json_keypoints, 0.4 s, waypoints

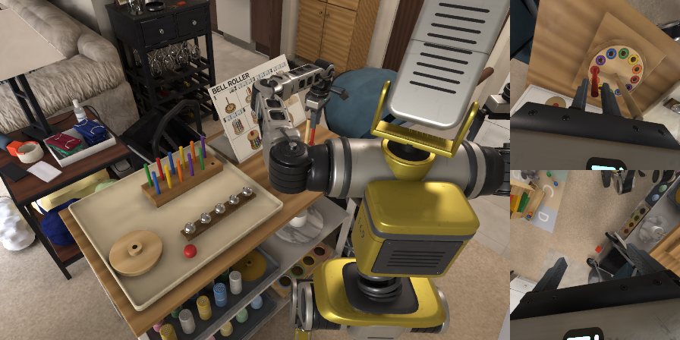R 298 -358 294, 0 0 -100, 0 100 0, 110. L 567 91 149, 0 0 -100, -86 51 0, 24. Base. Camera -483 281 858, 74 2 -67, 3 -100 0
{"right": {"points": [297.8, -358.3, 413.9, 297.8, -423.3, 293.9, 297.8, -293.3, 293.9]}, "left": {"points": [566.6, 91.1, 268.9, 548.1, 102.4, 148.9, 585.8, 80.2, 149.0]}, "base": [0.0, 0.0, 0.000]}

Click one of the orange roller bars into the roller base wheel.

{"right": {"points": [297.7, -358.4, 413.9, 297.7, -423.4, 293.9, 297.7, -293.4, 293.9]}, "left": {"points": [563.8, 102.1, 339.0, 545.0, 113.3, 219.0, 582.6, 91.4, 219.0]}, "base": [-0.1, 0.0, 0.000]}
